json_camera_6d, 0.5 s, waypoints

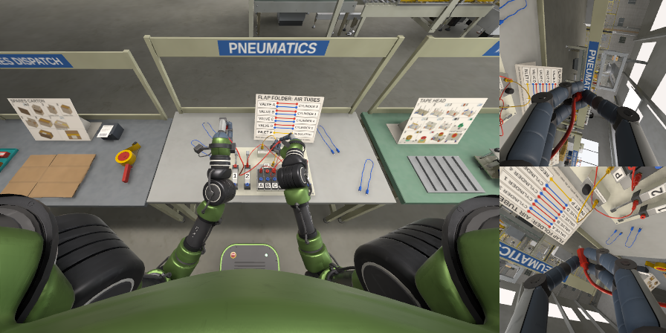R 129 -105 711, -22 -38 90, -66 74 15, 3, tips 0 -11 144, 12 10 147, -12 7 146. L -80 -143 575, 4 -75 65, -4 -66 -75, 0, tips 0 6 142, 12 -6 147, -12 1 142. Base. Head 0 60. Camera 937, 0 -50 -87
{"right": {"position": [0.129, -0.105, 0.711], "rotation": [0.720, 0.555, 0.417, -0.657, 0.739, 0.151], "gripper": 0.003, "thumb": [0.000, -0.011, 0.144], "index": [0.012, 0.010, 0.147], "middle": [-0.012, 0.007, 0.146]}, "left": {"position": [-0.080, -0.143, 0.575], "rotation": [-0.999, -0.005, 0.053, -0.036, -0.656, -0.754], "gripper": 0.000, "thumb": [0.000, 0.006, 0.142], "index": [0.012, -0.006, 0.147], "middle": [-0.012, 0.001, 0.142]}, "base": [0.000, 0.000, 0.000], "head": [0.002, 1.046]}

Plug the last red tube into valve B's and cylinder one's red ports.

{"right": {"position": [0.129, -0.184, 0.595], "rotation": [0.986, 0.168, -0.004, -0.124, 0.745, 0.656], "gripper": 0.000, "thumb": [0.000, 0.003, 0.138], "index": [0.012, -0.006, 0.140], "middle": [-0.012, -0.003, 0.142]}, "left": {"position": [-0.070, -0.078, 0.687], "rotation": [-0.742, 0.270, 0.613, -0.566, -0.743, -0.358], "gripper": 0.000, "thumb": [0.000, -0.003, 0.138], "index": [0.012, 0.008, 0.139], "middle": [-0.012, 0.005, 0.141]}, "base": [0.000, 0.000, 0.000], "head": [0.002, 1.046]}
